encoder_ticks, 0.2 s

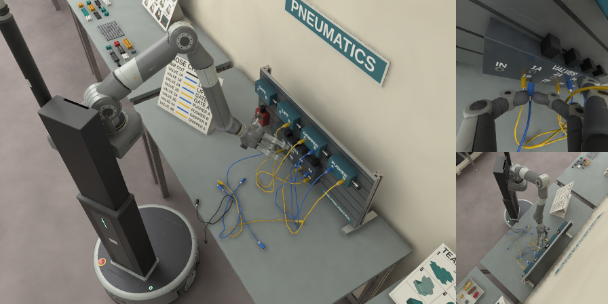R joints 36 57 -21 114 13 -44 85, 421 -571 130, 35 -70 -61, -53 -69 49, 5, tips 0 -17 159, 30 95 176, 0 11 161, -30 94 176. Torso joints 953. Base. Camera -719 -960 1515, 57 31 -76, 46 -89 -2
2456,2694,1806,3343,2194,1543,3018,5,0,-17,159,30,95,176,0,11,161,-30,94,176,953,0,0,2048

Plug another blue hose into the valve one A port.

2455,2695,1806,3339,2194,1546,3017,0,0,1,148,30,89,179,0,-15,143,-30,89,179,953,0,0,2048
